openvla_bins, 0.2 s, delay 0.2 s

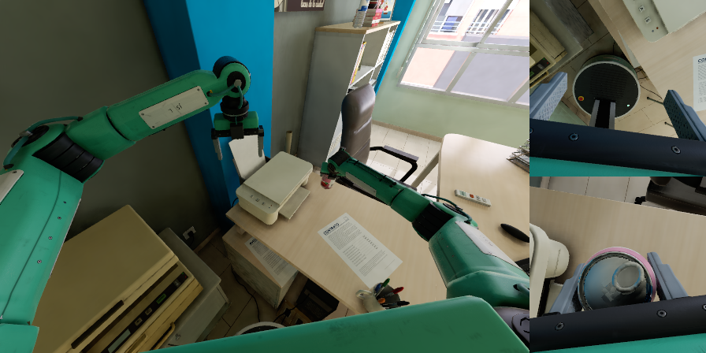R 342 -4 938, 14 29 95, 96 20 -21, 65. L -74 -69 534, 0 72 69, 99 -9 10, 110. Camera 784, 0 -72 -69

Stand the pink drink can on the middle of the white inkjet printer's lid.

116 113 115 128 119 120 129 128 128 128 128 128 128 255
